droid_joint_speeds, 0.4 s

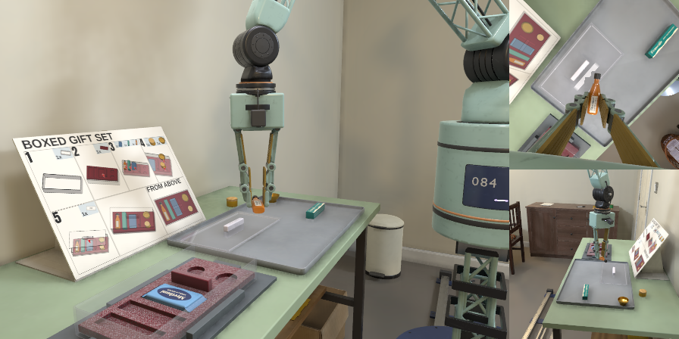R joints 42 46 111 -2 24 105, 560 -486 112, -2 0 -100, -57 82 1, 27. Torso joints 221. Base. Camera 1323 -53 328, -85 -49 -17, -50 87 -1

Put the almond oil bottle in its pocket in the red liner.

[-0.24, 0.14, -0.43, -0.01, 0.29, -0.34, 0.91, 0.000, 0.000, 0.000, 0.000]
